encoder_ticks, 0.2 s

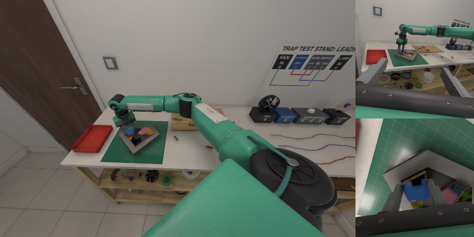R joints 78 21 -84 67 -101 87 49, 719 -119 903, 0 0 -100, -6 -100 0, 51. L joints -12 34 51 125 127 -87 137, 364 393 1133, 43 -90 -7, -90 -43 2, 110. Torso joints 654. Base. Head -37 41. Camera 122 -50 1453, 60 -46 -66, -61 -79 0
2938,2282,1087,2806,901,3034,2608,51,1913,2439,2629,3471,3494,1061,3602,110,654,0,0,2048,1622,2514

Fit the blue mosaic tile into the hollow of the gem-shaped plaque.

2934,2282,1085,2806,899,3029,2609,41,1913,2439,2629,3471,3494,1061,3602,110,654,0,0,2048,1623,2514
